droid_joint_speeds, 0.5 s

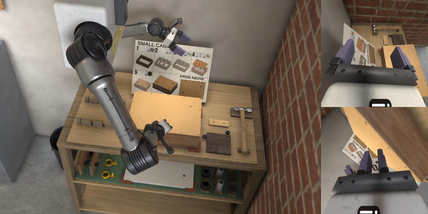R joints 46 39 -116 104 -45 -20 27, 316 -65 181, 31 75 -58, -58 -33 -74, 18. L joints -31 14 16 136 32 -44 164, 352 323 372, 89 -13 -44, -18 -98 -6, 94. Torso joints 610. Base. Camera 353 -1102 1416, -5 69 -73, 99 12 5

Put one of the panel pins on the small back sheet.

[0.39, -0.37, -0.38, 0.13, 1.13, -0.55, -0.17, 0.78, 0.00, 0.00, 0.00, 0.00, 0.00, 0.00, 0.00, 0.00, 0.000, 0.000, 0.000, 0.000]
